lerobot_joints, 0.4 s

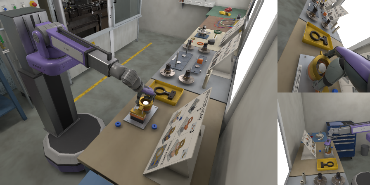R joints 4 83 120 34 -67 -75, 695 53 938, 4 -4 -100, 49 87 -2, 85, tips 15 -1 123, 24 99 121, 6 98 123, -8 29 64, -18 31 56. Torso joints 712. Camera 1012 -617 1594, -37 69 -62, 86 50 4
{"j1.pos": 4.1, "j2.pos": 83.3, "j3.pos": 119.7, "j4.pos": 33.7, "j5.pos": -67.4, "j6.pos": -74.7, "grip.pos": 91, "thumb_x.pos": 14.8, "thumb_y.pos": -1.4, "thumb_z.pos": 123.1, "index_x.pos": 24.0, "index_y.pos": 99.0, "index_z.pos": 120.6, "middle_x.pos": 6.2, "middle_y.pos": 97.7, "middle_z.pos": 123.3, "ring_x.pos": -8.1, "ring_y.pos": 29.0, "ring_z.pos": 64.0, "little_x.pos": -18.1, "little_y.pos": 31.0, "little_z.pos": 56.1, "t1.pos": 711.6}

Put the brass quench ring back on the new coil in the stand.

{"j1.pos": 4.1, "j2.pos": 83.7, "j3.pos": 119.5, "j4.pos": 33.4, "j5.pos": -67.7, "j6.pos": -74.4, "grip.pos": 100, "thumb_x.pos": 15.0, "thumb_y.pos": -9.7, "thumb_z.pos": 121.0, "index_x.pos": 24.2, "index_y.pos": 104.8, "index_z.pos": 118.4, "middle_x.pos": 6.2, "middle_y.pos": 104.5, "middle_z.pos": 123.3, "ring_x.pos": -7.7, "ring_y.pos": 28.0, "ring_z.pos": 68.7, "little_x.pos": -16.4, "little_y.pos": 30.0, "little_z.pos": 60.9, "t1.pos": 711.5}
